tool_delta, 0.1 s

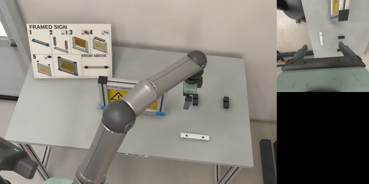R 225 1133 712, 0 100 0, 10 0 99, 110. Camera 1475, 2 84 54, 100 -2 0

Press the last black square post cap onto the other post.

R479477493500500500500
